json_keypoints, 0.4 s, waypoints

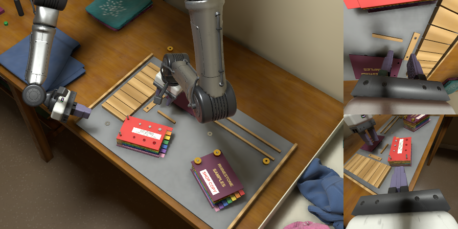R 304 26 949, -63 68 -37, 74 68 0, 0. L 40 107 902, 16 -14 -98, 25 -95 18, 36. Base. Camera 651 893 2185, -37 -45 -81, -78 63 0
{"right": {"points": [379.3, -55.9, 993.9, 296.6, 19.4, 949.2, 311.4, 32.9, 949.2]}, "left": {"points": [20.5, 123.5, 1019.4, 46.6, 80.4, 907.0, 32.6, 133.3, 897.2]}, "base": [0.0, 0.0, 0.000]}

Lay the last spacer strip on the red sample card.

{"right": {"points": [379.6, -55.8, 994.1, 296.8, 19.4, 949.4, 311.6, 32.9, 949.3]}, "left": {"points": [52.0, 60.0, 1012.6, 56.7, 33.2, 892.5, 48.0, 88.1, 892.8]}, "base": [0.0, 0.1, 0.000]}
